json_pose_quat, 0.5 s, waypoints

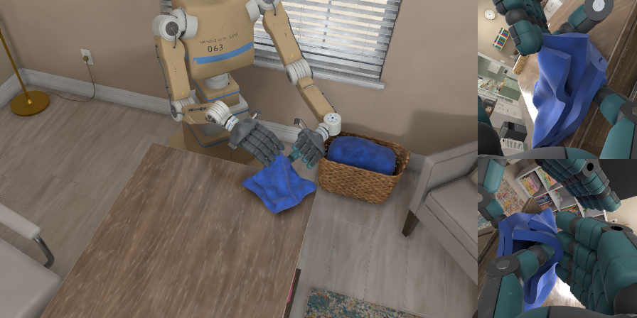R 723 -98 885, 84 44 -31, 43 -22 87, 0, tips 0 -14 180, 43 8 184, 14 8 184, -14 8 184, -43 8 184. L 759 -40 841, 29 -95 -14, -57 -5 -82, 150, tips 0 55 180, 43 -121 168, 14 -121 168, -14 -121 168, -43 -121 168. Camera 1728 -751 2145, -61 31 -73, 45 89 0
{"right": {"position": [0.723, -0.098, 0.885], "rotation": [0.197, 0.549, 0.593, 0.555], "gripper": 0.000, "thumb": [0.000, -0.014, 0.180], "index": [0.043, 0.008, 0.184], "middle": [0.014, 0.008, 0.184], "ring": [-0.014, 0.008, 0.184], "little": [-0.043, 0.008, 0.184]}, "left": {"position": [0.759, -0.040, 0.841], "rotation": [0.098, 0.326, -0.681, 0.648], "gripper": 0.150, "thumb": [0.000, 0.055, 0.180], "index": [0.043, -0.121, 0.168], "middle": [0.014, -0.121, 0.168], "ring": [-0.014, -0.121, 0.168], "little": [-0.043, -0.121, 0.168]}}

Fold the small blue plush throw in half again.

{"right": {"position": [0.736, -0.080, 0.895], "rotation": [0.161, 0.575, 0.555, 0.579], "thumb": [0.000, 0.001, 0.175], "index": [0.043, 0.002, 0.181], "middle": [0.014, 0.002, 0.181], "ring": [-0.014, 0.002, 0.181], "little": [-0.043, 0.002, 0.181]}, "left": {"thumb": [0.000, 0.056, 0.180]}}
